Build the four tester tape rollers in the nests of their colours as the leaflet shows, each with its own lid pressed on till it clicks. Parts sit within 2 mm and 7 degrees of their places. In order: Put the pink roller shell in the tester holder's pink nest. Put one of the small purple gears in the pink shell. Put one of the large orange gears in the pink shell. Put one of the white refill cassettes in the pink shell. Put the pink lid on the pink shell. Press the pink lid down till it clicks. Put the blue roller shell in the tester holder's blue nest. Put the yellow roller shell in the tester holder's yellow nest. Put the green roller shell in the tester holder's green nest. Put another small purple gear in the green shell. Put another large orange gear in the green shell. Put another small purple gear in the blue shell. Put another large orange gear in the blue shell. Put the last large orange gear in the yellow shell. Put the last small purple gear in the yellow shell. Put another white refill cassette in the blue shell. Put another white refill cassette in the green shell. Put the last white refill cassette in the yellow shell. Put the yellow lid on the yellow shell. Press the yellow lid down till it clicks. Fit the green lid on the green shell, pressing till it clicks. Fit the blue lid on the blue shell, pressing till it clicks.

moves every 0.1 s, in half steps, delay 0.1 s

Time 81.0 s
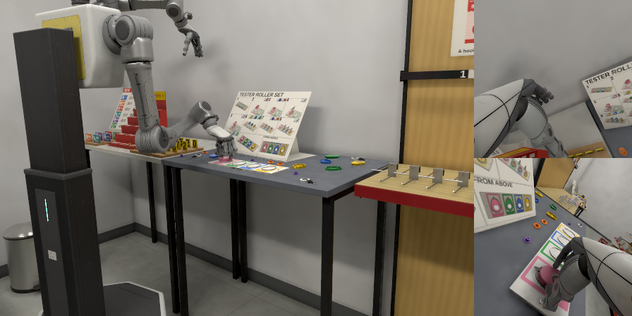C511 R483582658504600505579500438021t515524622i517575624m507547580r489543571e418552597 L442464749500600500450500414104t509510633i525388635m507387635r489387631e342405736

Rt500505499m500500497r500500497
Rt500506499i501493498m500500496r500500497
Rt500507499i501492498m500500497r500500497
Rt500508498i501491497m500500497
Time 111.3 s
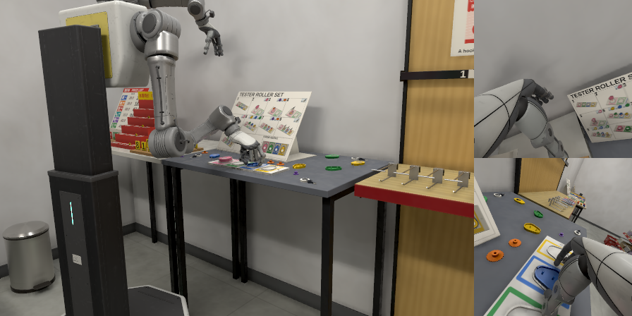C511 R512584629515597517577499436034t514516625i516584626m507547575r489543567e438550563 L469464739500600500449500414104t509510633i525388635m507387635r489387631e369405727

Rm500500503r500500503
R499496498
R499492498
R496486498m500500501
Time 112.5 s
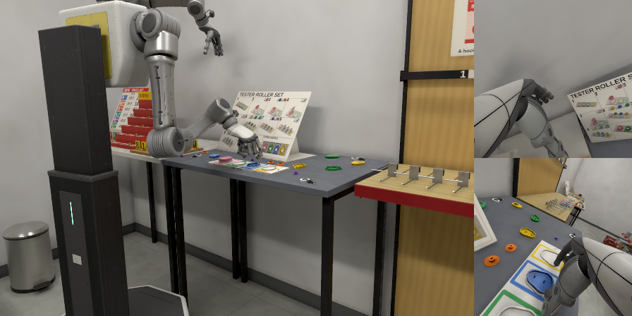C511 R510576626515597517577500436033t514516624i516584626m507547580r489543571e437550562 L469464739500600500449500414104t509510633i525388635m507387635r489387631e369405727

hold
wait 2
R509496499
R523492498498498501500e531500505
R549488496497498502500e553500509
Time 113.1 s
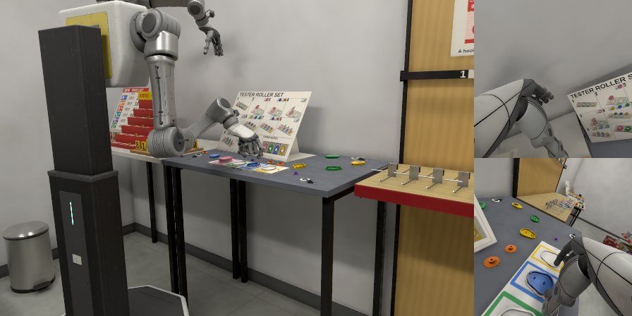C511 R511576626515597517577500436033t514516624i516584626m507547580r489543571e437550563 L469464739500600500449500414104t509510633i525388635m507387635r489387631e369405727

R575486495495496504500e571498516
R599486497495496506500e586494524
R616490500495496506500e598488530
R623498503492498506500e599482535
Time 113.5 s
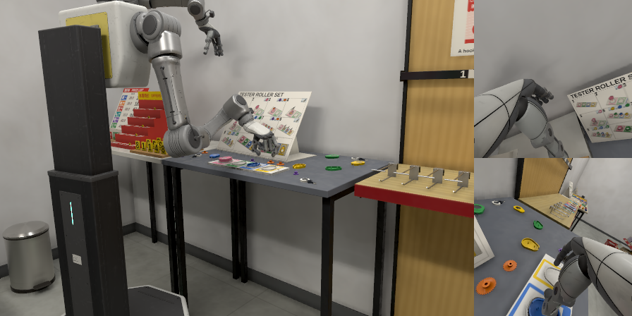C511 R528574626511598514579500438033t514516624i516584626m507547580r489543571e451549565 L469464739500600500449500414104t509510633i525388635m507387635r489387631e369405727

R618506503491498504500e594478538
R600514502492500503500e576480534
R578522498497502502500e556484526
R548524498498502501500
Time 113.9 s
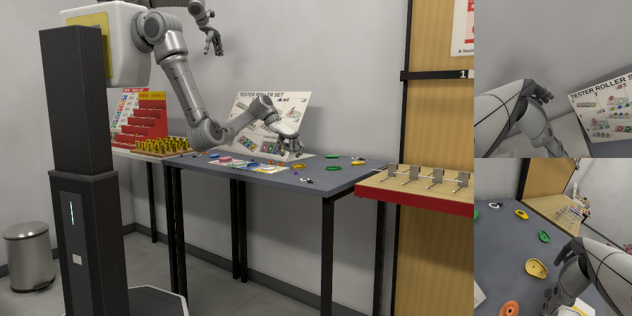C511 R551577627506599508579500439033t514517624i516584626m507547580r489543571e469545572 L469464740500600500449500414104t509510633i525388635m507387635r489387631e369405727

R523522498
R506518498
R499512498
hold
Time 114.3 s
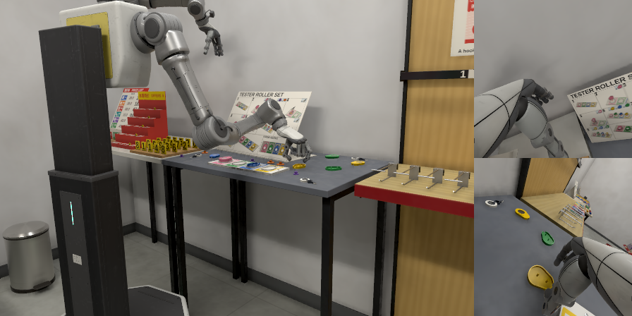C511 R556581626506600508578500438033t514517624i516584626m507547580r489543571e473544574 L469464739500600500449500414104t509510633i525388635m507387635r489387631e368405727

hold
hold
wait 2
R504502509
R512508521
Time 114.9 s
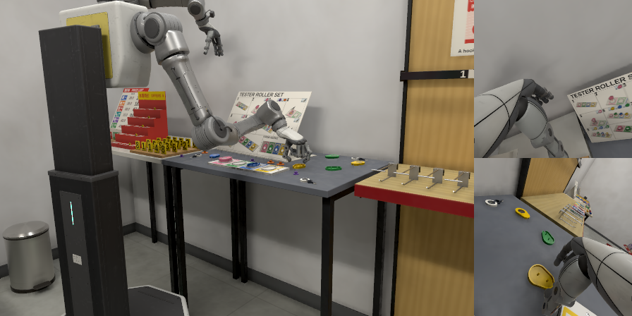C511 R556582626506600508579500438033t514517624i516584626m507547580r489543571e473544574 L469464739500600500449500414104t509510633i525388635m507387635r489387631e369405727

R518514529
R520516528
R512514516
R502510506
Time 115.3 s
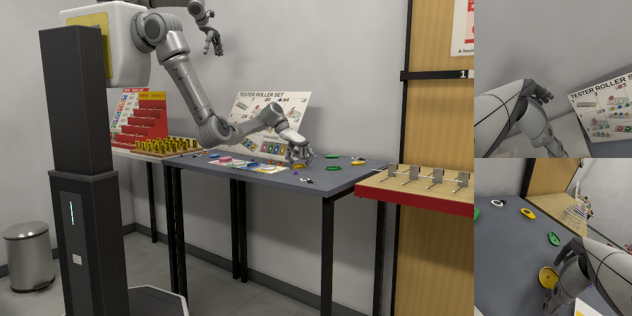C511 R560585631506600508579500438033t514517624i516584626m507547580r489543571e475543579 L469464740500600500449500414104t509510633i525388635m507387635r489387631e369405727

hold
hold
hold
hold
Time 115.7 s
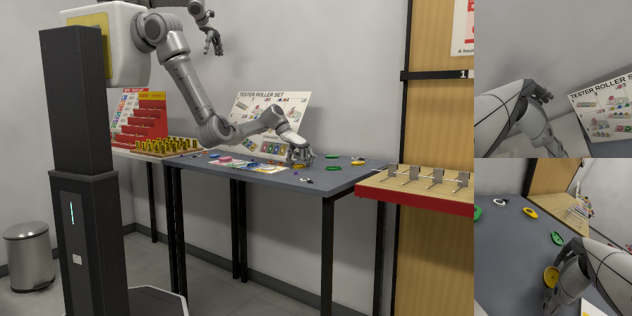C511 R561586632506600508579500438033t514517624i516584626m507547580r489543571e476543580 L469464739500600500449500414104t509510633i525388635m507387635r489387631e369405727

R499498498t500502499i500499498
Rt501505498i500496498
Ri500495498
hold
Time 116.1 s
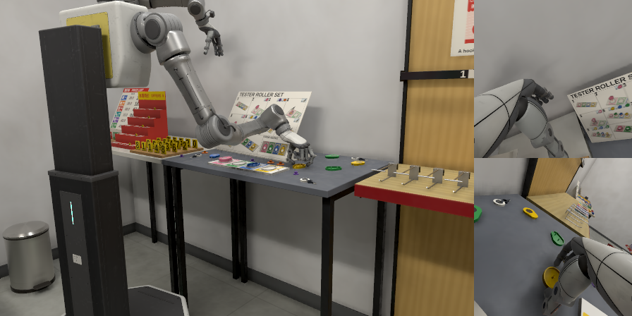C511 R561587632506600508579500438030t514518623i516583624m507547580r489543571e476543580 L469464740500600500449500414104t509510633i525388635m507387635r489387631e369405727

Rt500502500i500495500
Ri500495500
Rt500502500i500495500
Rt501503500i501495500
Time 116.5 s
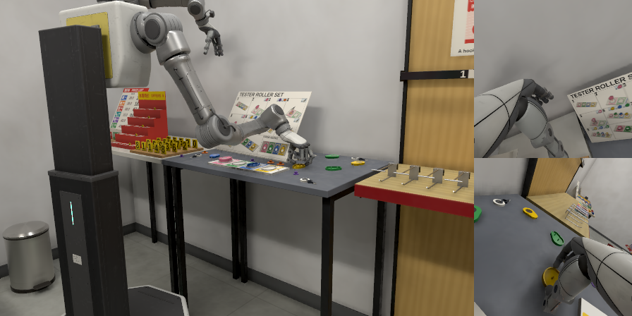C511 R561587632506600508579500438024t515522622i517577624m507547580r489543571e476543580 L469464739500600500449500414104t509510633i525388635m507387635r489387631e369405727

Ri500497499m500500499
Rt500505499i500496498m500500498r500500498
Rt501506499i501495499m500500497r500500497
Rt501507499i501495499m500500497
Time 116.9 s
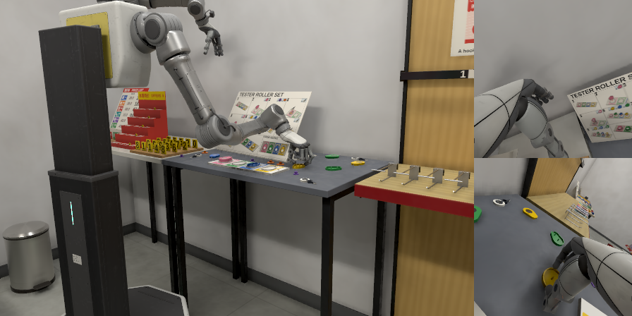C511 R561586632506600508579500438022t515522622i517575623m507547579r489543570e476543580 L469464739500600500449500414104t509510633i525388635m507387635r489387631e369405727

Ri501494499m500500497r500501497
Rt501508498i501493498m500500497
Rt501509498i501492498m500500497r500501498
Rt501510498i501491497m500500497r500501498
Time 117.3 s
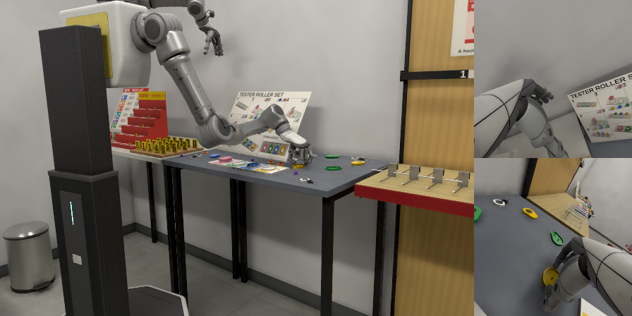C511 R561586632506600508579500438022t515523623i518575624m507547575r489544567e476543580 L469464739500600500449500414104t509510633i525388635m507387635r489387631e369405727

R497498500t501511498i501490497r500501498
Rt501512497i501489496m500501498r500501498
R497496500
Rt501513497i502488496m500501498r500500498
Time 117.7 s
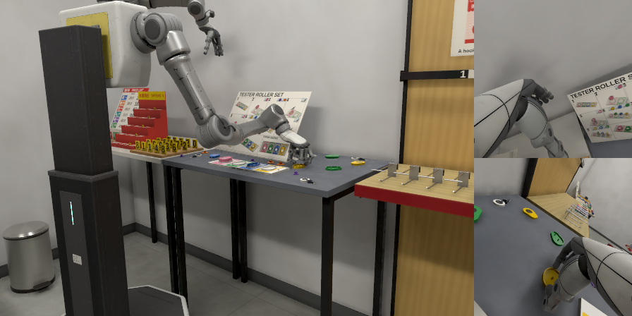C511 R561586632506600508579500438022t515523623i517575624m507548572r489546564e476543580 L469464739500600500449500414104t509510633i525388635m507387635r489387631e369405727

R497494500t501514497i502487496m500500498
R497490500t501515496i502486495m500500498r500500498
R497484500t501515496m500500498r500501498
R497478500t501515496
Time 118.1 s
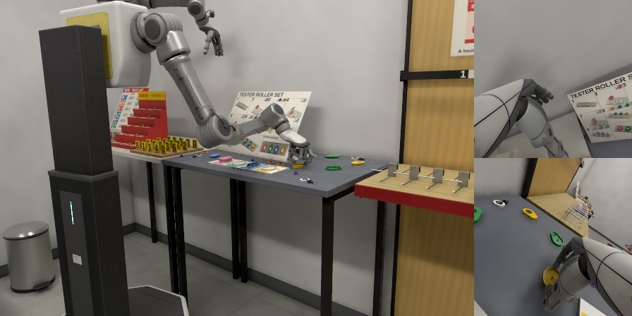C511 R561585632506600508579500438022t515523623i517575624m507548570r489546562e476543580 L469464739500600500449500414104t509510633i525388635m507387635r489387631e369405727

R497474500t501515496
R499474498t501515496m500501499
R499480498t501515496e512494499
R497486500t501515496
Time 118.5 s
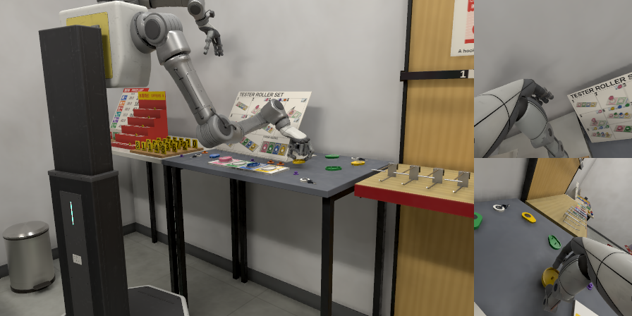C511 R561581632506599508579500438023t515523622i517575624m507549568r489547561e476543580 L469464739500600500449500414104t509510633i525388635m507387635r489387631e369405727

Rt501515496
Rt501515496
R497496500t501515496
Rt501515496
Rt501515496
Rt501515496
R497496500t501515496
R497490500500498500500t501515496
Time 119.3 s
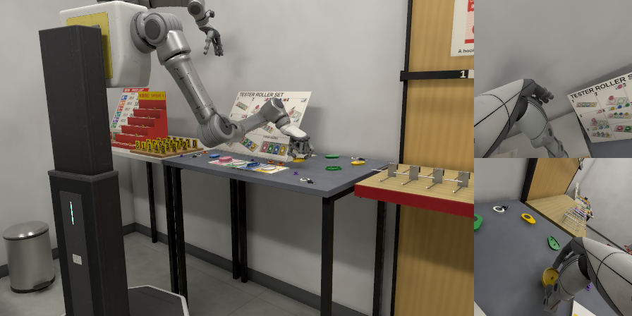C511 R561580632506600508579500438023t515523622i517575624m507549568r489547561e477543580 L469464739500600500449500414104t509510633i525388635m507387635r489387631e369405727

R500484500500494500500t501515496
R504480502500488500500t501515496
R510480503500478500500t501515496
R515482507500466500500t501515496
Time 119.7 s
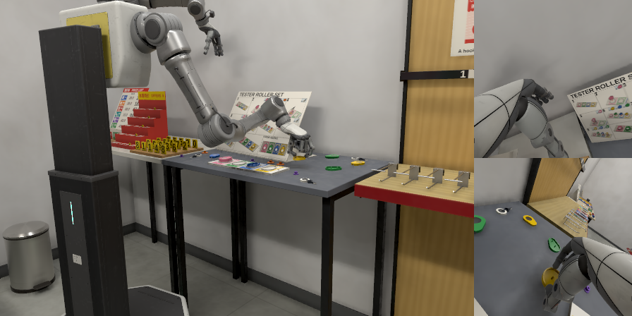C511 R561577633505600508581500441023t515523622i517575624m507549568r489547561e478542579 L469464739500600500449500414104t509510633i525388635m507387635r489387631e369405727

R519486509500458500500t501515496
R521488509500454500500t501515496
R523490508502452499500t501515496e529476455
R523488508502450499500t501515496
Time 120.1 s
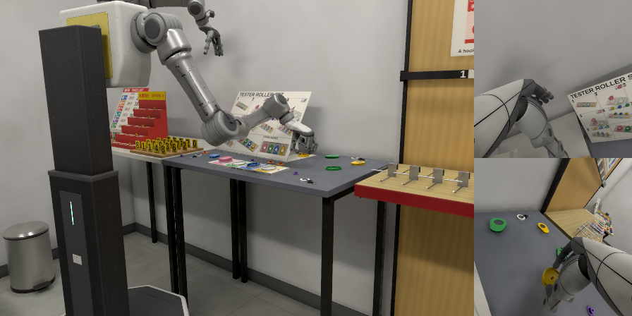C511 R565575634503600508594500466023t515523622i517575624m507549568r489547561e482539572 L469464739500600500449500414104t509510633i525388635m507387635r489387631e369405727

R521488509502450499500t501515496i502485494
R521488509502452499500t501515496
R523488511503452500500t501515496
R524488510503450500500t501515496
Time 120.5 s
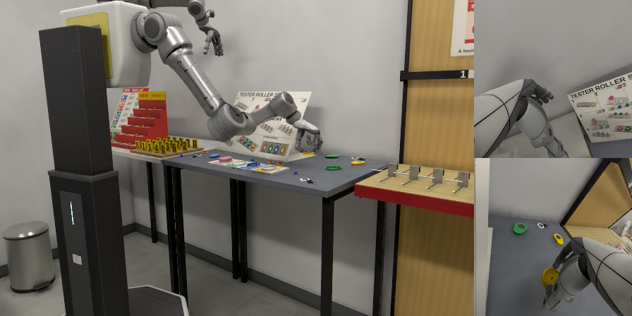C511 R570573637500600509600500500023t515523622i517575624m507549568r489547561e488534563 L469464739500600500449500414104t509510633i525388635m507387635r489387631e368405727

R523490508502450499500t501515496
R523488508502450499500t501515496
R516490508503452500500t501515496
R509490509503454500500t501515496
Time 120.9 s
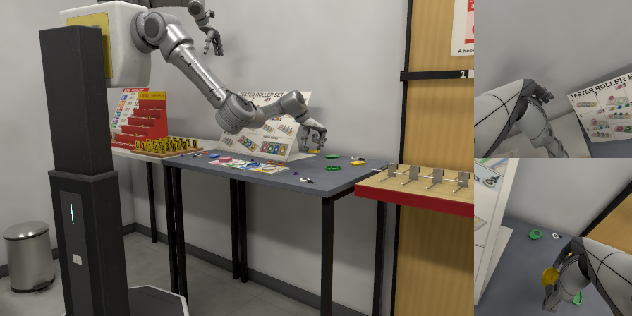C511 R575572639497600508594500535023t515523622i517575624m507549568r489547561e496526557 L469464739500600500449500414104t509510633i525388635m507387635r489387631e368405727

R495490506500454500500t501515496
R478490504500456500500t501515496
R465494503503456500500t501515496
R457496502503458500500t501515496
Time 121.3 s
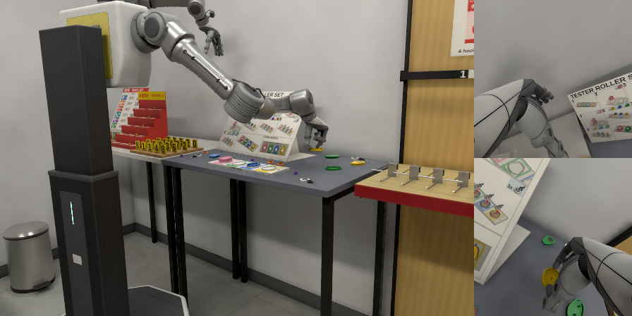C511 R575571640494600506578500563023t515523622i517575624m507549568r489547561e502517552 L469464739500600500449500414104t509510633i525388635m507387635r489387631e368405727

R456496500501458502500t501515496
R454494501501458502500t501515496
R463496500501468502500t501515496
R477498499501484502500t501515496
